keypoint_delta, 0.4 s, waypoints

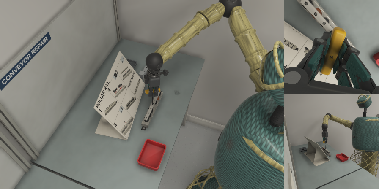R 34 1098 890, -3 100 -1, 16 -1 -99, 16. Base. Camera 2128, -2 78 62, 100 2 0

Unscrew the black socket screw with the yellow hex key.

R500498497516499487486499522 B500500500
